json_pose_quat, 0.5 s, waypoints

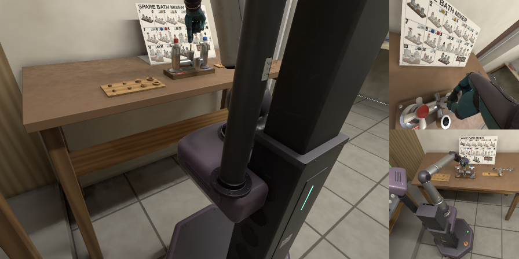R 545 -135 990, 0 0 -100, 71 -71 0, 4, tips 17 33 124, 16 58 125, 6 45 63, -10 43 56, -22 41 51. Base. Camera -275 412 1151, 68 -50 -53, -56 -83 5
{"arm": {"position": [0.545, -0.135, 0.990], "rotation": [0.001, 0.924, 0.383, 0.000], "gripper": 0.004, "thumb": [0.017, 0.033, 0.124], "index": [0.016, 0.058, 0.125], "middle": [0.006, 0.045, 0.063], "ring": [-0.010, 0.043, 0.056], "little": [-0.022, 0.041, 0.051]}, "base": [0.000, 0.000, 0.000]}

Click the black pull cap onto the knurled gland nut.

{"arm": {"position": [0.543, -0.138, 0.984], "gripper": 0.000, "thumb": [0.019, 0.065, 0.109], "index": [0.023, 0.027, 0.108], "little": [-0.021, 0.041, 0.051]}}
